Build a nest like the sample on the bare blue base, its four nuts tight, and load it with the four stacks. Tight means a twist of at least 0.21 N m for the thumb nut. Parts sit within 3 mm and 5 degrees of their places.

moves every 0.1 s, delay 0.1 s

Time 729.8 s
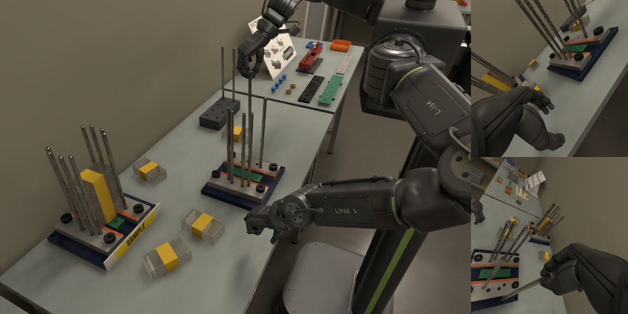C537 R515591466500600500410500456000t513533604i520544605m505548605r491536548l482534544e569546546 L521654376500600500576500435043t513489604i520433605m505433605r492466555l482467550e582563324

R513507474499497500500
R511508478500497500500
R509508483
R507507487500498500500
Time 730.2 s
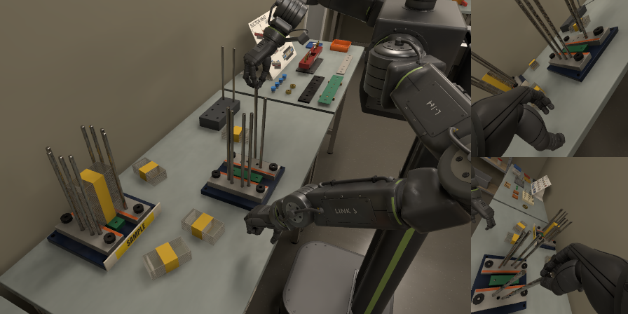C537 R519594457500600500412500453000t513533604i520544605m505548605r491536548l482534544e564547541 L521654376500600500576500435043t513489604i520433605m505433605r492466555l482467550e582563324

R506505492e496499494
R504503496
hold
R502499500
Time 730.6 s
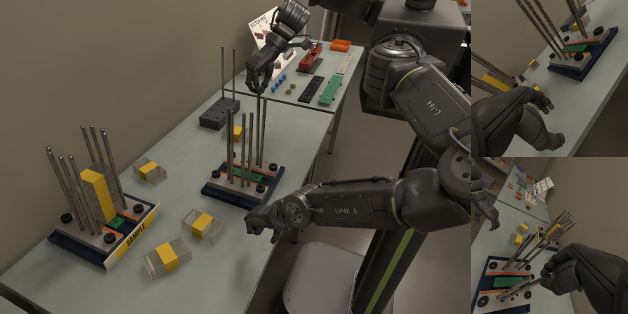C537 R520596454500600500412500452000t513533604i520544605m505548605r491536548l482534544e562547538 L521654376500600500576500435043t513489604i520433605m505433605r492466555l482467550e582563324

hold
hold
hold
hold
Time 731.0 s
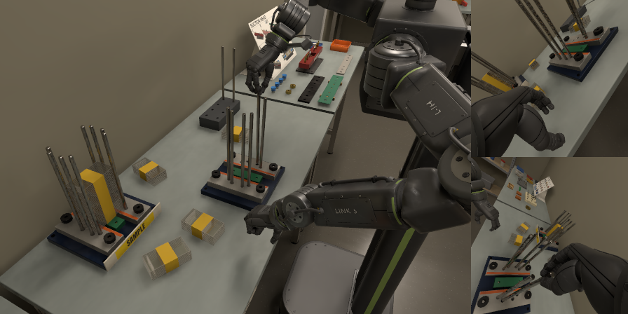C537 R520596454500600500412500452000t513533604i520544605m505548605r491536548l482534544e562547538 L521654376500600500576500435043t513489604i520433605m505433605r492466555l482467550e582563324

hold
hold
hold
hold
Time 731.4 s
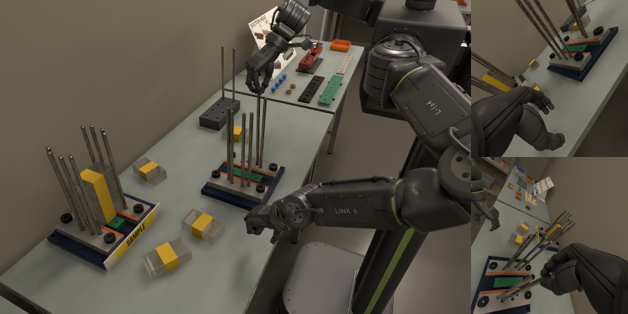C537 R520596454500600500412500452000t513533604i520544605m505548605r491536548l482534544e562547538 L521654376500600500576500435043t513489604i520433605m505433605r492466555l482467550e582563324

hold
hold
hold
hold
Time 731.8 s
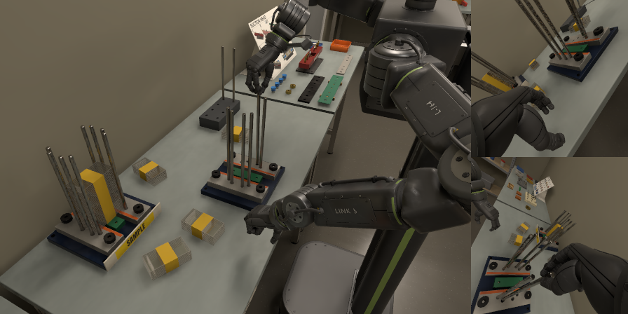C537 R520596454500600500412500452000t513533604i520544605m505548605r491536548l482534544e562547538 L521654376500600500576500435043t513489604i520433605m505433605r492466555l482467550e582563324

hold
hold
hold
hold
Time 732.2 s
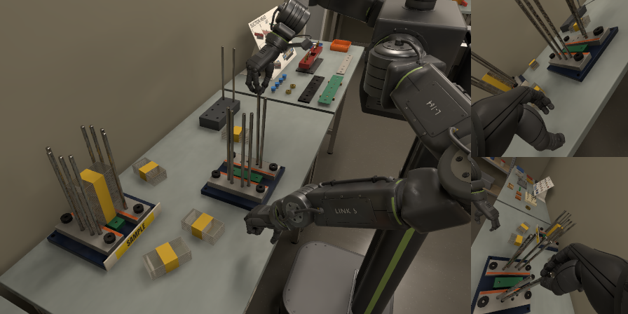C537 R520596454500600500412500452000t513533604i520544605m505548605r491536548l482534544e562547538 L521654376500600500576500435043t513489604i520433605m505433605r492466555l482467550e582563324

hold
R502500501
hold
R502501502
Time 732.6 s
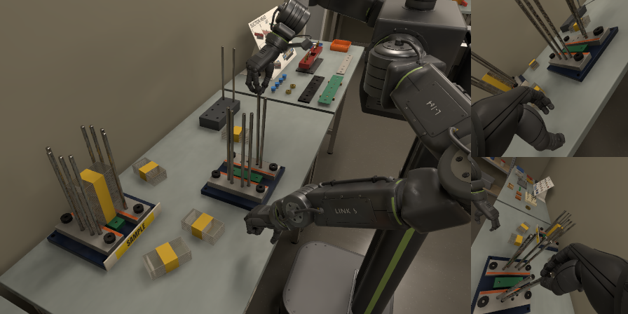C537 R520596454500600500412500452000t513533604i520544605m505548605r491536548l482534544e562547538 L521654376500600500576500435043t513489604i520433605m505433605r492466555l482467550e582563324

hold
R502501502
R502501502
hold
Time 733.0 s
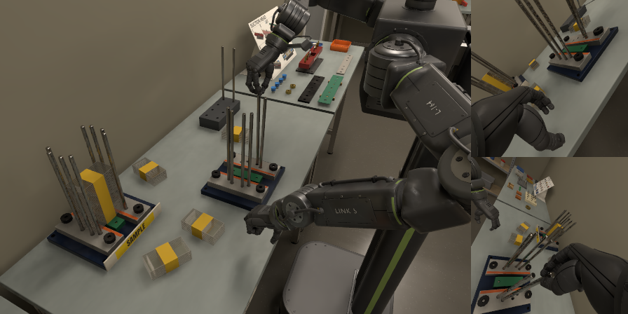C537 R521597454500600500412500452000t513533604i520544605m505548605r491536548l482534544e563547539 L521654376500600500576500435043t513489604i520433605m505433605r492466555l482467550e582563324

R502500502
Rt499506498i500499500m500493497
hold
hold
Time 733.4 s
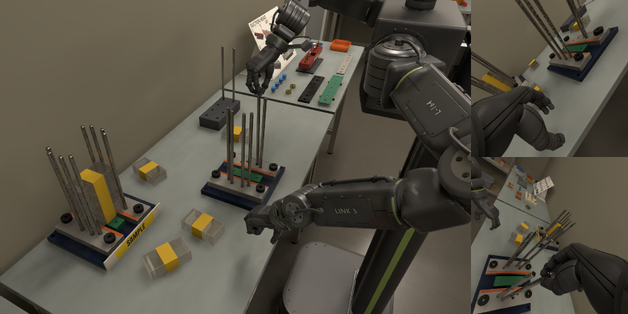C537 R521597455500600500412500452001t513533604i520544605m505548605r491536548l482534544e563547539 L521654376500600500576500435043t513489604i520433605m505433605r492466555l482467550e582563324

hold
hold
hold
hold
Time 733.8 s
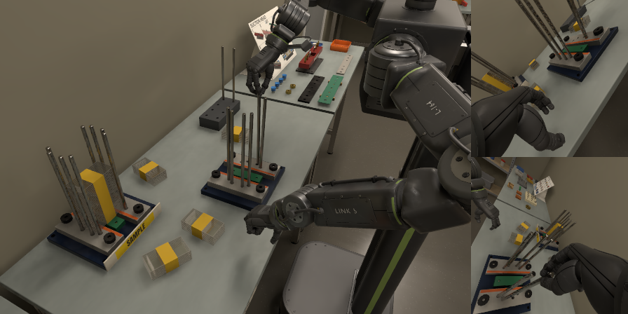C537 R521597455500600500412500452001t513533604i521544605m505548605r491536548l482534544e563547539 L521654376500600500576500435043t513489604i520433605m505433605r492466555l482467550e582563324

hold
hold
hold
hold
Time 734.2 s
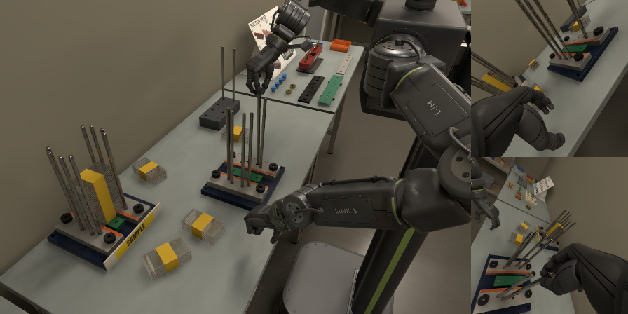C537 R521597455500600500412500452001t513533604i521544605m505548605r491536548l482534544e563547539 L521654376500600500576500435043t513489604i520433605m505433605r492466555l482467550e582563324

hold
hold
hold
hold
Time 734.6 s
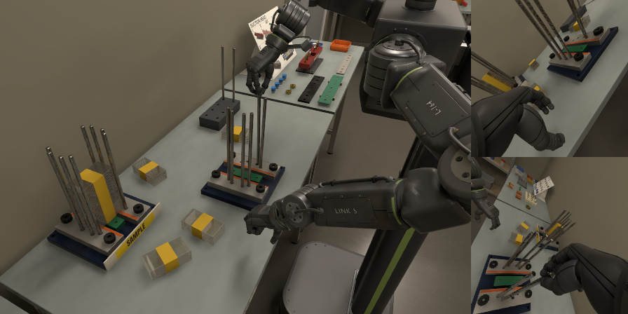C537 R521597455500600500412500452001t513533604i521544605m505548605r491536548l482534544e563547539 L521654376500600500576500435043t513489604i520433605m505433605r492466555l482467550e582563324

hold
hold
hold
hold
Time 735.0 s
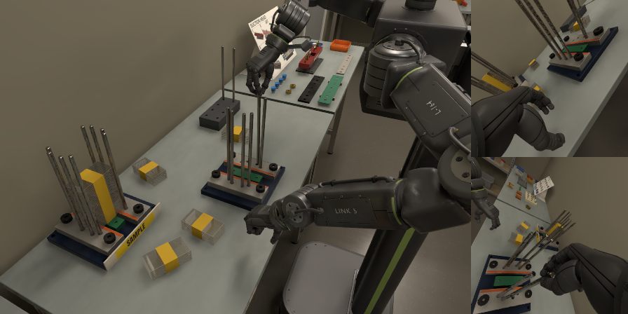C537 R521597455500600500412500452001t513533604i521544605m505548605r491536548l482534544e563547539 L521654376500600500576500435043t513489604i520433605m505433605r492466555l482467550e582563324

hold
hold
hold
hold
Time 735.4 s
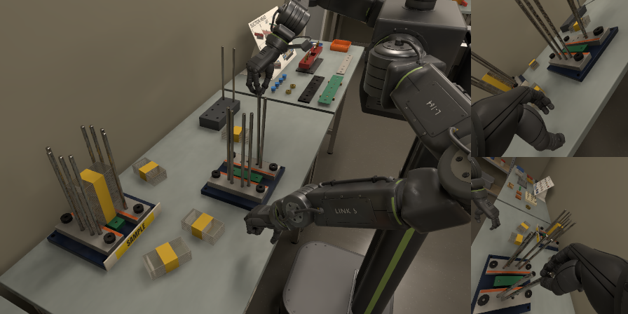C537 R521597455500600500412500452001t513533604i521544605m505548605r491536548l482534544e563547539 L521654376500600500576500435043t513489604i520433605m505433605r492466555l482467550e582563324

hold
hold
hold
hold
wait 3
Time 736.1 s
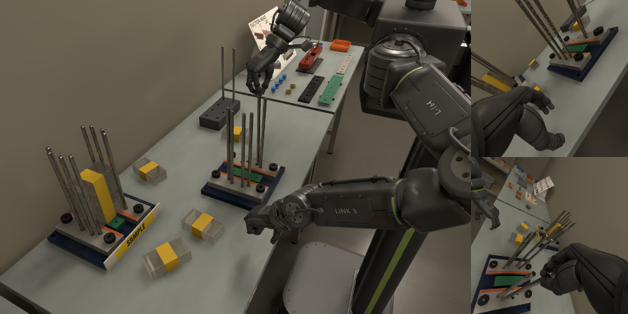C537 R521597455500600500412500452001t513533604i521544605m505548605r491536548l482534544e563547539 L521654376500600500576500435043t513489604i520433605m505433605r492466555l482467550e582563324

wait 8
R501500500
hold
hold
R501499501
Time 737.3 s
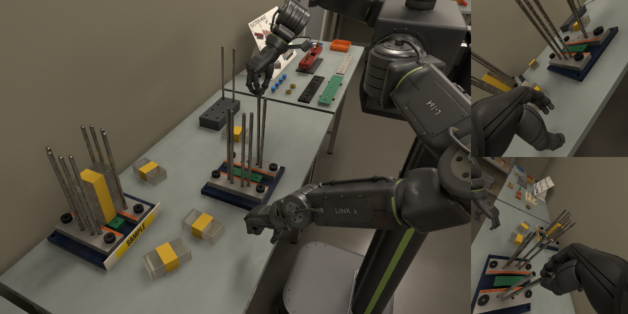C537 R521598455500600500412500452001t513533604i521544605m505548605r491536548l482534544e563548539 L521654376500600500576500435043t513489604i520433605m505433605r492466555l482467550e582563324

R501499501t500506498
hold
R500499500
hold
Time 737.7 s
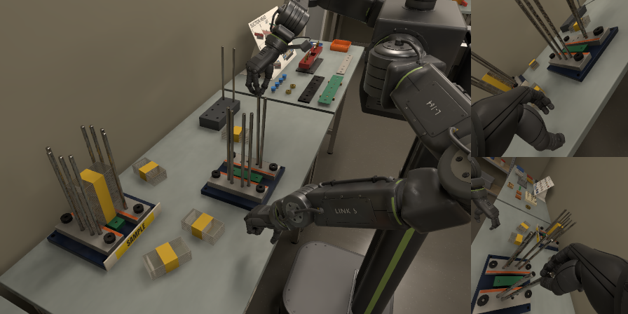C537 R520598455500600500412500452001t513533604i521544605m505547605r491536548l482534544e563548539 L521654376500600500576500435043t513489604i520433605m505433605r492466555l482467550e582563324

R500499500
hold
hold
hold
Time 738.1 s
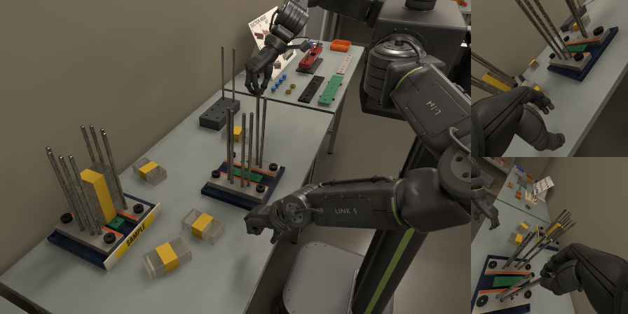C537 R520598455500600500412500452001t513532604i521544605m505547605r491536548l482534544e562548539 L521654376500600500576500435043t513489604i520433605m505433605r492466555l482467550e582563324

hold
hold
hold
hold
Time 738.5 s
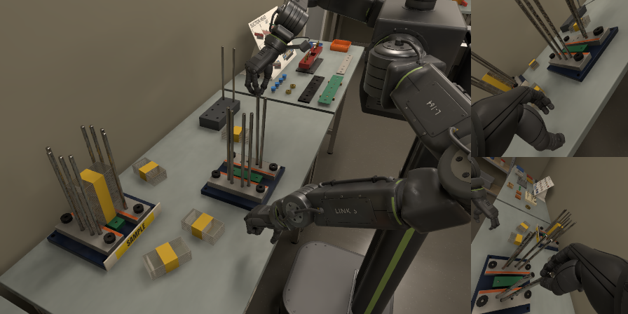C537 R520598455500600500412500452001t513532604i521544605m505547605r491536548l482534544e562548539 L521654376500600500576500435043t513489604i520433605m505433605r492466555l482467550e582563324

hold
R501500500
hold
R502501500
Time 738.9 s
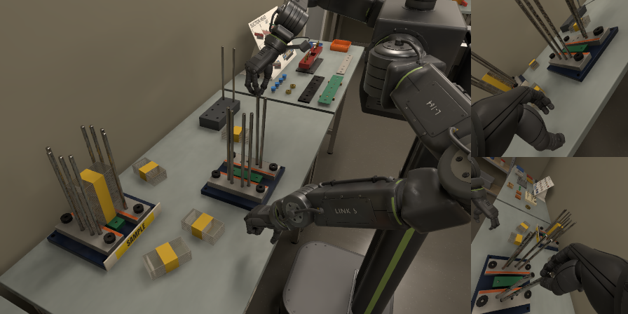C537 R520598455500600500412500452001t513532604i521544605m505547605r491536548l482534544e562548539 L521654376500600500576500435043t513489604i520433605m505433605r492466555l482467550e582563324

R502502500
R503503500
R502504500
R503504500t500507498i498497499m500497499
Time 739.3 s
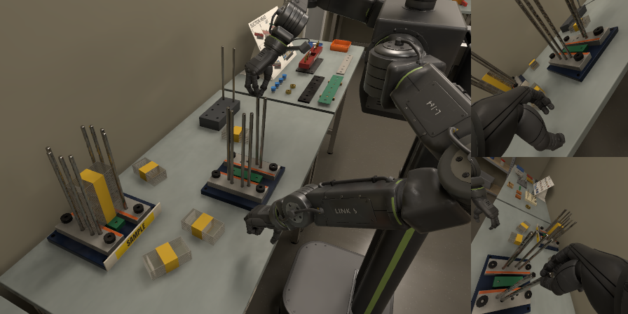C537 R520599454500600500412500452000t513533604i521544605m505546605r491536548l482534544e562548539 L521654376500600500576500435043t513489604i520433605m505433605r492466555l482467550e582563324

R503504501
R504504501
R505504502
R506504502
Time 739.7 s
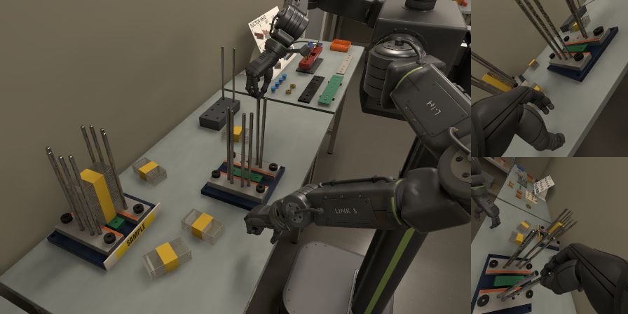C537 R520600454500600500412500452000t513534604i520545606m505546605r491536548l482534544e562549539 L521654376500600500576500435043t513489604i520433605m505433605r492466555l482467550e582563324

R506504502
R506504502
R504504502
R503504501
